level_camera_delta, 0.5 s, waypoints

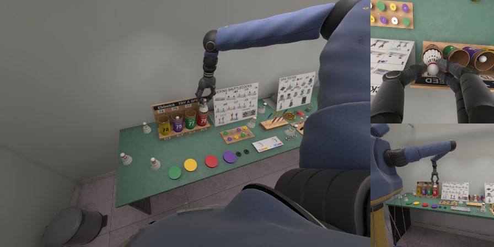R 135 537 694, 0 100 0, -95 0 -30, 19, tips 0 -22 176, 15 19 178, -15 19 178. Base. Camera 815, 0 75 66, 100 0 0

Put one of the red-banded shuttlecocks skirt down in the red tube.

R500529500500500500485t500503499i500498499m500497499 B500500500
